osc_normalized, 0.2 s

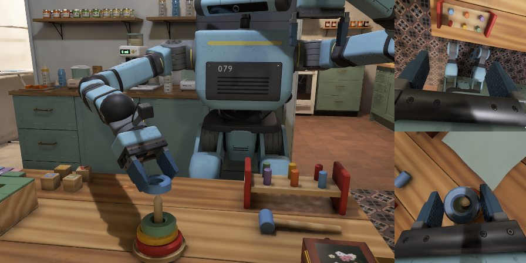R 826 -160 159, 44 60 -67, 80 -60 0, 61. L 600 167 420, 0 0 -100, 0 -100 0, 94. Camera 1405 2 410, -96 -14 -26, -14 99 0

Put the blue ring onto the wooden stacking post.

[0.032, 0.018, -0.001, 0.000, 0.000, 0.000, -0.08, 0.000, 0.001, 0.000, 0.000, 0.000, 0.000, -1.00]
